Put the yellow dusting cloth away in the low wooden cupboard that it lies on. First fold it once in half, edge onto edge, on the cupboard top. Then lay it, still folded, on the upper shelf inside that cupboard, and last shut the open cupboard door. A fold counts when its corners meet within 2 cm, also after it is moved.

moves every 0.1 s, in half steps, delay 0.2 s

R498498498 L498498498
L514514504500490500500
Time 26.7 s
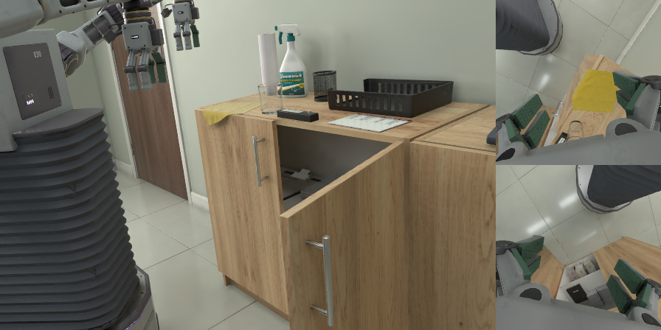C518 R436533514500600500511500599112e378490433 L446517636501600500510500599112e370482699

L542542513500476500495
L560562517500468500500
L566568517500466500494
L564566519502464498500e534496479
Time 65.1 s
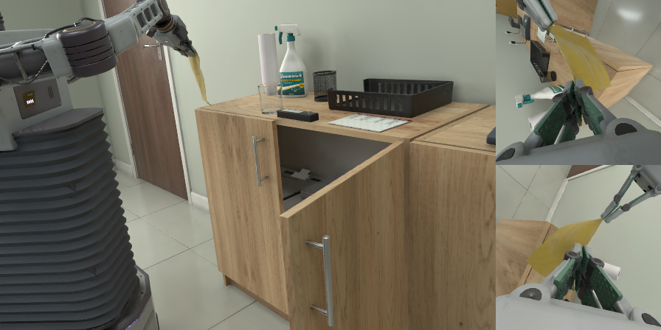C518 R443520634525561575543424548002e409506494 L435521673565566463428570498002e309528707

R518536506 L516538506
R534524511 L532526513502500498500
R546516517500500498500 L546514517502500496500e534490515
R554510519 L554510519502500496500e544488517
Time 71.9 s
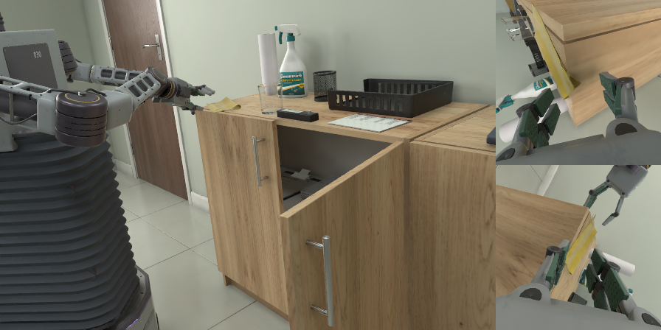C518 R446562625543543579520410537040e404541480 L451575683587541474461591512080e301527705

L510524494
L502520496
L498510500
L496502504
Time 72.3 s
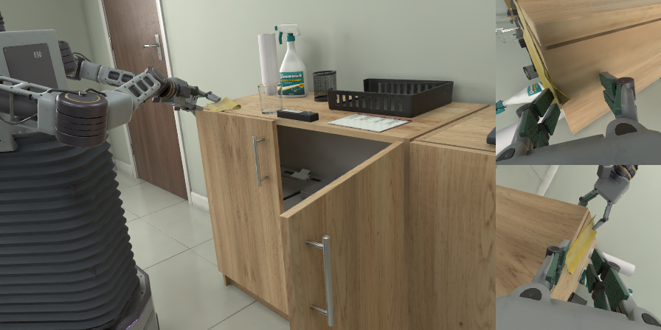C518 R446562625543543579520409537040e404541480 L456581680587541474461591512081e310525708

L496502510
L494502514
L492502516
L492500514500500502494
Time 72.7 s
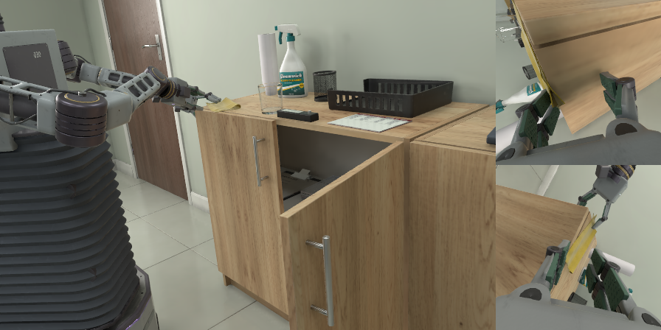C518 R446562625543542580520409537040e404541480 L455582682588540474462592512081e309529707

L496486510
L498470504500500502483
L502458500
L504454498502500500460e504490502
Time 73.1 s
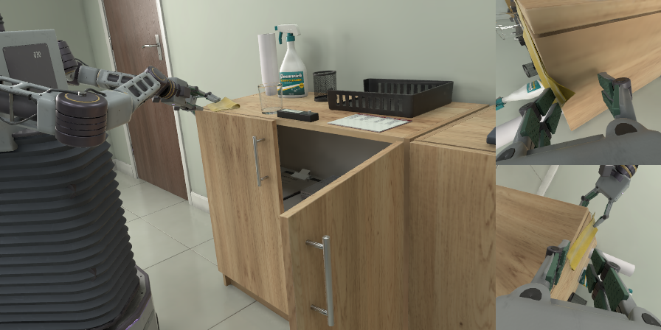C518 R446562625543543580520409537040e404541480 L455580684587541473461591511073e307530706

L504466498502500500462e504496502
L502480500500500498460e504498502
L498490498500500500476e504498502
Le502502500
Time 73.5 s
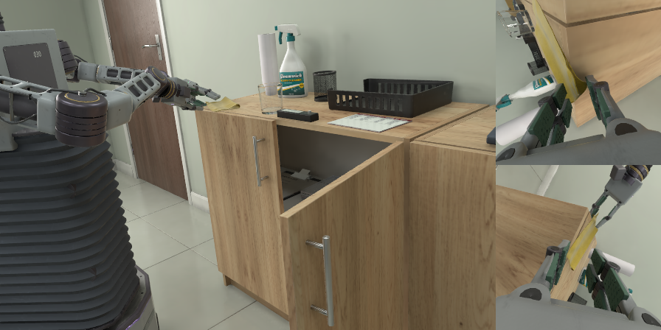C518 R446562625543542580520409537040e404541480 L456573684587541474461591512027e307528707

L498492498
hold
hold
L498496498500500500494
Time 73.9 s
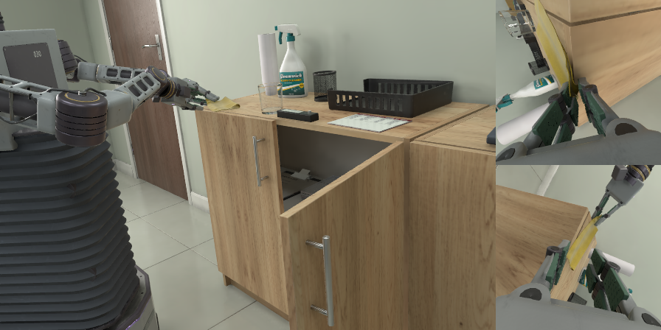C518 R446562625543542580520409537040e404541480 L456572684587541474461591512013e307527707

L498496498500500500494
hold
L498496498500500500495
hold
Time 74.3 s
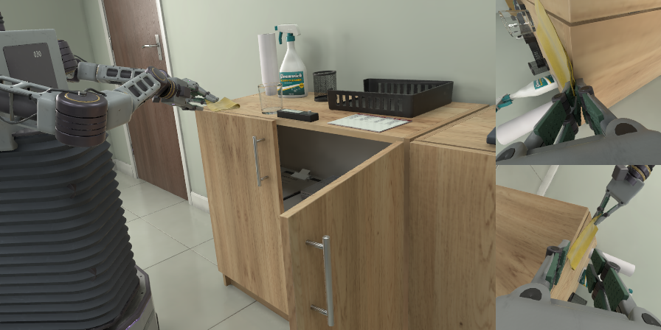C518 R446562625543543579520409537040e404541480 L456572684587541474461591512004e307527707

hold
hold
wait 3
L496500500500500500512
L496502500500500500528
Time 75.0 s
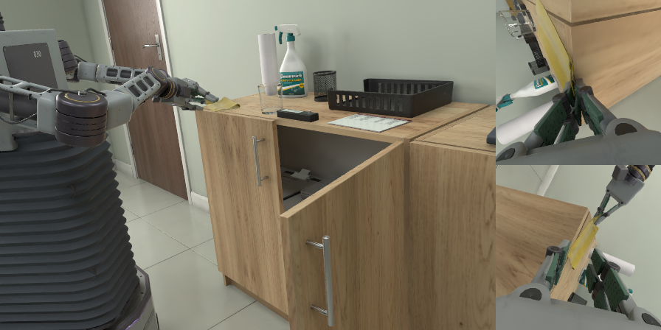C518 R446562625543542580520409537040e404541480 L456572684587541474461591512002e307528707

L496504500
L494504500
L494502498
hold
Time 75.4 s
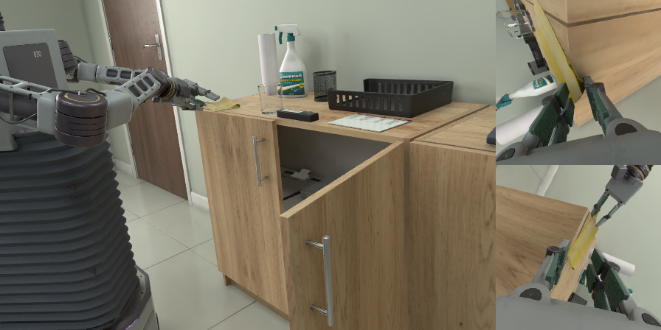C518 R446562625543543579520409537040e404541480 L455573684587541473461591511031e306528707

hold
hold
L498496494
L496494490
L494488492
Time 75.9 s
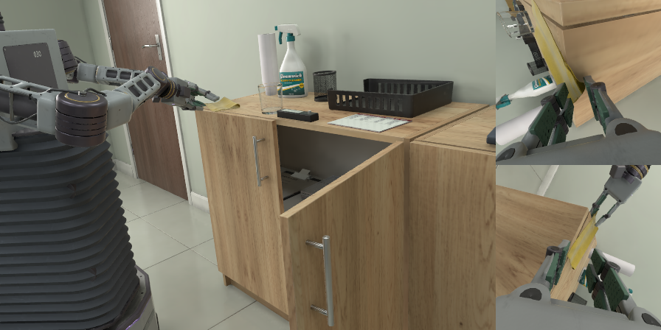C518 R446562625543542580520409537040e404541480 L455574684587541474461591512030e306528706

L492484498
L488484502
L484484504
L482484504
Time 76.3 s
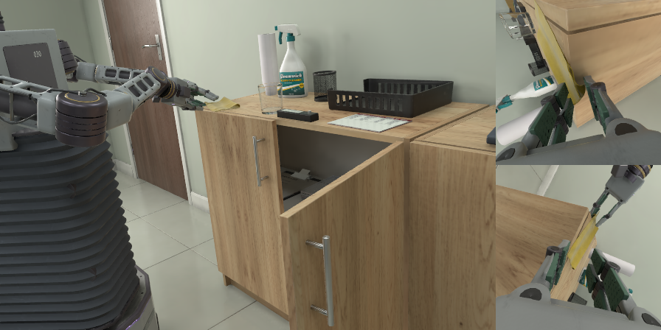C518 R446562625543542580520409537040e404541480 L454572683587541474461591512030e305527706

L484484504
L488488502
L494490502
L496494500
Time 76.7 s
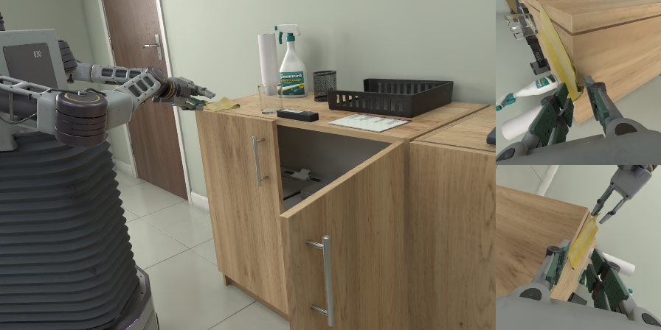C518 R446562625543542580520409537040e404541480 L451570685587541474461591512030e301528705

hold
L498496498
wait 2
L502500498
L506506498
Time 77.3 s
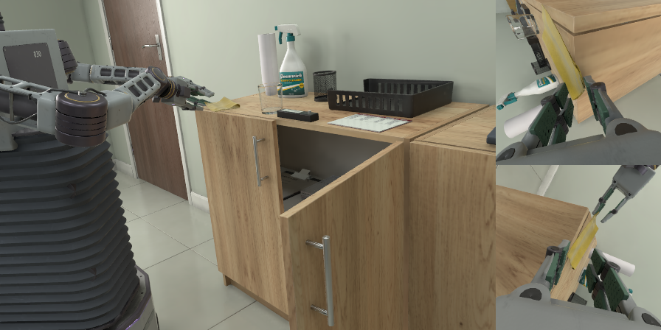C518 R446562625543543579520409537040e404541480 L450569685587541474461591512030e300528704

L514508496
L518506494500500498495
L518504494
L514502498500500500483
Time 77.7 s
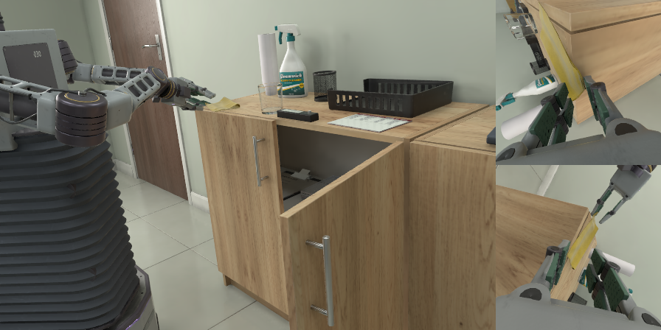C518 R446562625543543579520409537040e404541480 L453571685587541473461591512030e304528706

L508498498
hold
hold
hold
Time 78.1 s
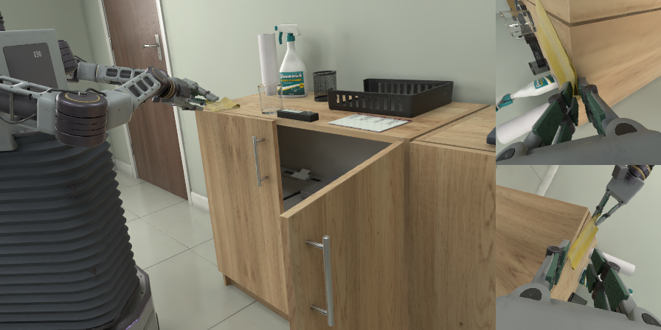C518 R446562625543543580520409537040e404541480 L455572684587541473461591511013e306528707

L498496498502500500487
hold
hold
hold
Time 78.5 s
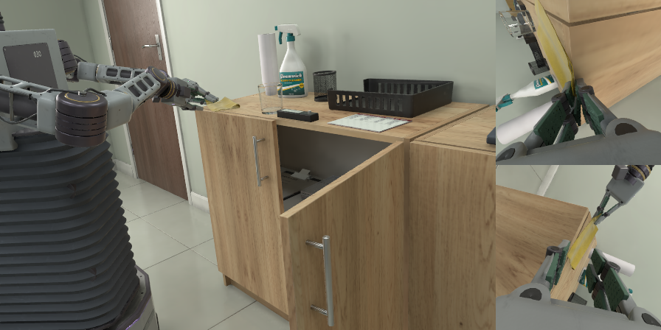C518 R446562625543542580520409537040e404541480 L455572684587541474461591512002e306527707

hold
L498496498
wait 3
R503476464496506500497 L498484496
R510454428492510500495 L500472494502502500500
R512442412490512502500e497450438 L502464486510506496500
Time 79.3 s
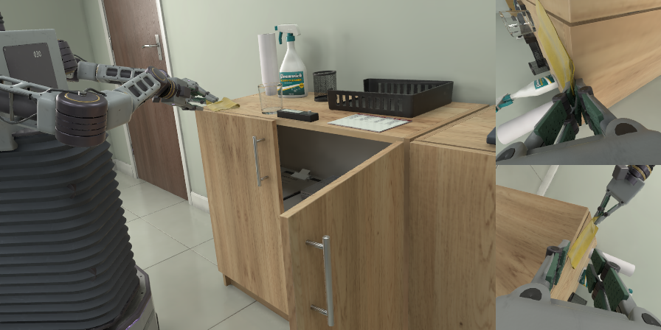C518 R446562624543543579521410538040e403540478 L455572684587541474461591512002e306527707

R512446412490512502500e495446442 L504464478520510492500
R514448414490512502500e491448444 L507462468526512489500
R516450412490514502495 L509456460526512489500
R518454410490514502500 L511448456522510490500
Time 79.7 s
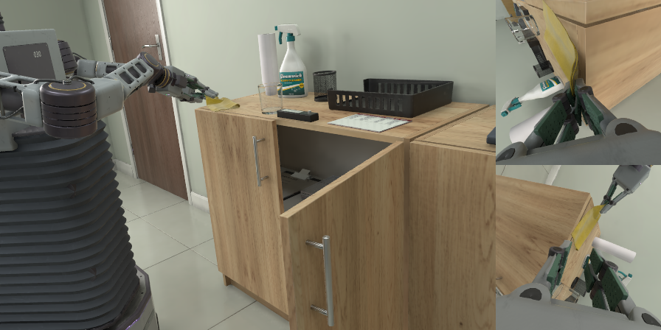C518 R449551606550548572525412542035e402530465 L456565681587541473465591523002e307524707

R522460406490512502500 L511444454518508492500
R528466403488512502500 L511442452514506494500e520502506
R530472399488514502497 L511440452510506494500e522506506
R534478397490514502500 L513442452506504494500e528506507
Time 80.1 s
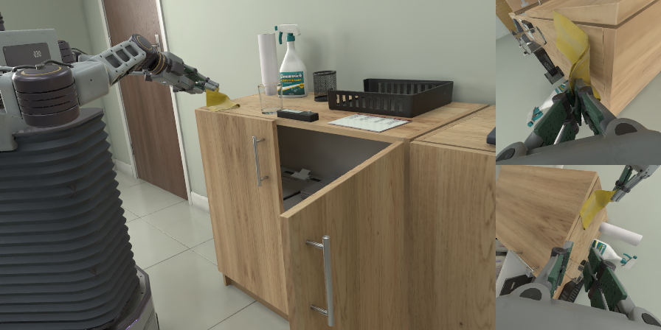C518 R454542587556554563530416545030e397522452 L459555672588539474473588540002e310522709

R538484395490512500500 L513444452504504496500e534506507
R540486395490512500500 L511446452504502496500e536500507
R540490393490514502496 L511448452504502496500e540498507
R540490393490514502500 L511450452
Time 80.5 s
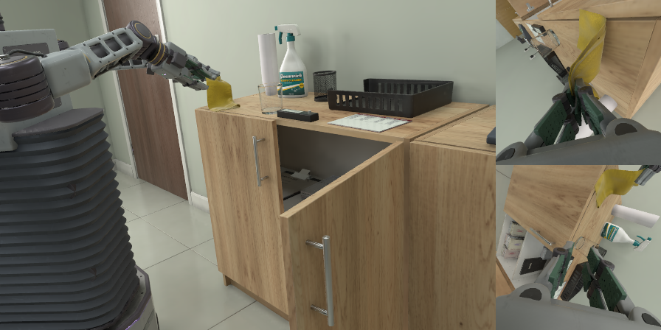C518 R461539568560558555534419548027e391518443 L461544663588538473476587544002e314523710

R540490393490512502500 L511452452
R540490395490512502500 L511458454500500498500
R542488393490514502497 L509460456500500496500
R542490393490514502500e473484475 L509458458
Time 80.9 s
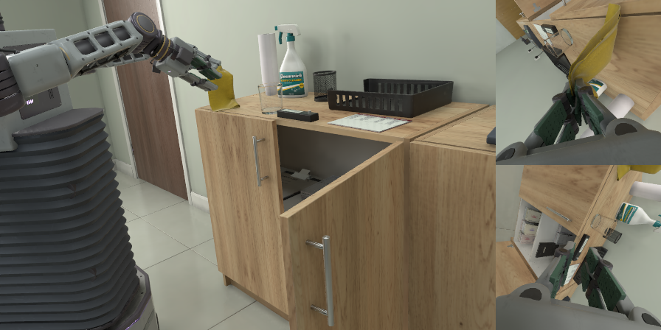C518 R470537546564562544540423550023e383515434 L464534653589537473478586546002e322522711

R540490393490512500500 L507456456500502498500e542490505
R540490395490512500500 L505458446500504500500
R540492395490514502497 L503464432500506500500
R542484395490514502500e488486492 L502470418500506498500
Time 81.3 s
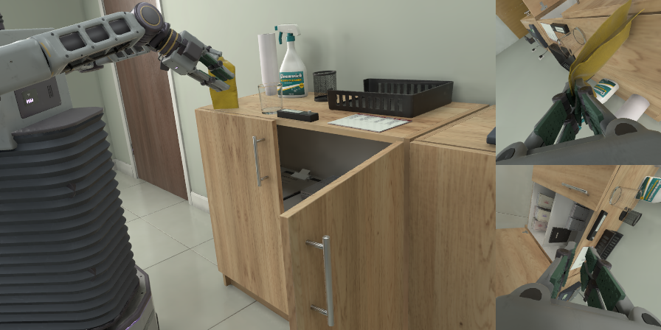C518 R480535523567566534545427552020e376513427 L467526644589536472479587546002e330520712

R540490395488514502500e488486492 L496484406500506498500
R540492393490512500500 L492494398500506500500
R540490393490512500497 L492500396500506500500
R540490393490514502500 L492504394500508500500
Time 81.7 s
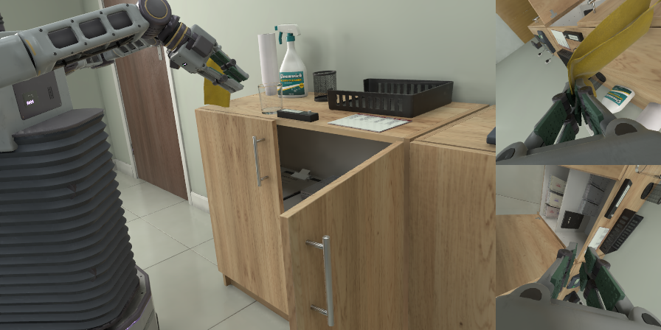C518 R489534500569569522551432553017e372511425 L467521628588536469481587546002e343516712

R540490395490514502500 L496506394
R540490397490514500500 L502510398500504498500e601462462
R540490397490514500497 L510516400
R538490399490512500500 L520522406500498498500
